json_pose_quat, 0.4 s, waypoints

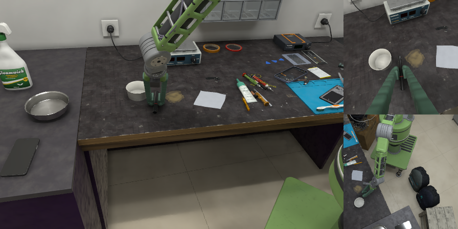R 822 -37 27, 28 -40 -87, -82 -57 -1, 12. Camera 314 649 632, 42 -66 -62, -83 -56 4
{"arm": {"position": [0.822, -0.037, 0.027], "rotation": [0.115, 0.855, -0.452, 0.227], "gripper": 0.012}}

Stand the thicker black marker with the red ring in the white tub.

{"arm": {"position": [0.821, -0.037, 0.120], "rotation": [-0.024, 0.783, -0.574, 0.240], "gripper": 0.007}}
